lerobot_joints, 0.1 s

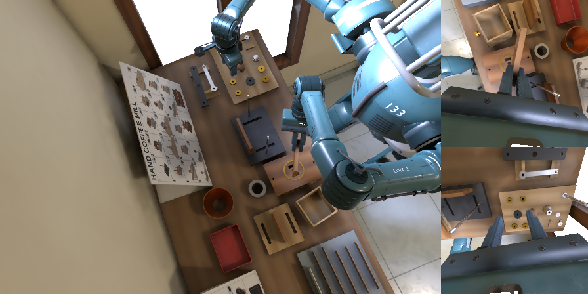R joints 79 70 -69 111 -90 102 -147, 409 -335 193, 0 0 -100, 14 -99 0, 44. L joints 113 -4 -104 108 -78 99 -12, 325 3 193, 24 44 -86, 87 -49 0, 9. Torso joints 382. Base. Camera 576 260 1241, -3 -31 -95, -93 37 -9
{"right_j1.pos": 79.5, "right_j2.pos": 69.5, "right_j3.pos": -69.2, "right_j4.pos": 111.3, "right_j5.pos": -89.5, "right_j6.pos": 101.6, "right_j7.pos": -146.8, "right_grip.pos": 40, "left_j1.pos": 113.2, "left_j2.pos": -3.9, "left_j3.pos": -103.6, "left_j4.pos": 108.4, "left_j5.pos": -78.1, "left_j6.pos": 98.7, "left_j7.pos": -12.2, "left_grip.pos": 8, "t1.pos": 381.7, "forward.pos": 0.0, "left.pos": 0.0, "turn_left.pos": 0.0}

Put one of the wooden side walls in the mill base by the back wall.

{"right_j1.pos": 79.5, "right_j2.pos": 69.6, "right_j3.pos": -69.2, "right_j4.pos": 111.3, "right_j5.pos": -89.5, "right_j6.pos": 101.5, "right_j7.pos": -146.8, "right_grip.pos": 40, "left_j1.pos": 112.1, "left_j2.pos": -11.9, "left_j3.pos": -102.2, "left_j4.pos": 102.5, "left_j5.pos": -80.1, "left_j6.pos": 98.5, "left_j7.pos": -17.0, "left_grip.pos": 0, "t1.pos": 381.7, "forward.pos": -0.2, "left.pos": -0.2, "turn_left.pos": 0.0}
